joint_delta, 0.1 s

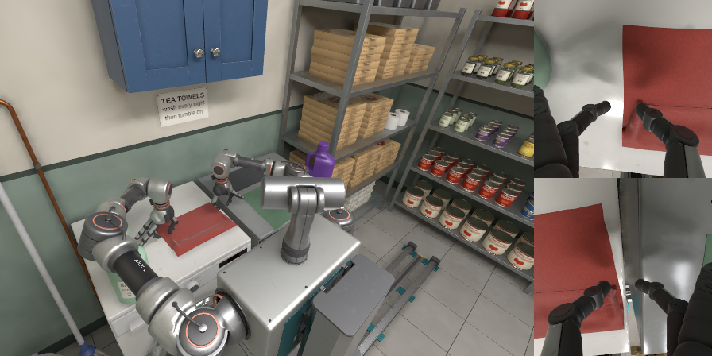R joints 81 33 -78 71 -102 96 -49, 641 -220 47, 1 -5 -100, -6 -100 5, 32, tips 0 -26 145, 23 100 132, 0 24 147, -23 102 130. L joints 101 13 -116 63 -73 76 -48, 646 85 49, 3 6 -100, -6 -100 -6, 32, tips 0 26 145, 23 -101 131, 0 -24 146, -23 -103 129. Torso joints 640. Base. Camera -199 397 932, 56 -61 -56, -69 -71 8

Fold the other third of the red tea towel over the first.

R508451500427479471477500t500500500i500504497m500501500r500502499 L481475508419497489454501t500501500i500498498m500500500r500500500 B500500500
